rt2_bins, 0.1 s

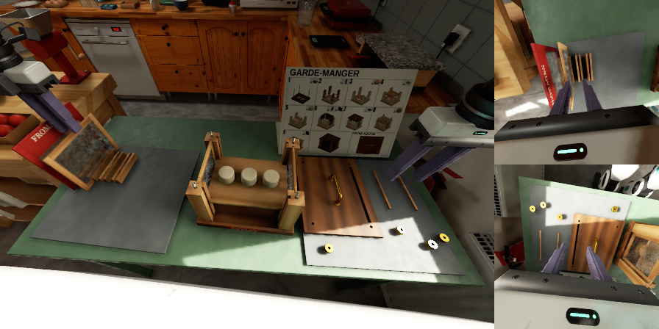R 415 -329 198, 0 1 -100, -4 100 1, 50. L 482 537 207, 0 -1 -100, 0 -100 1, 30. Base. Head 6 53. Camera 144 8 547, 60 6 -80, 10 -99 0

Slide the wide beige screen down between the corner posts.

0 128 128 128 128 128 128 155 129 134 122 128 128 128 196 128 128 128 128 128
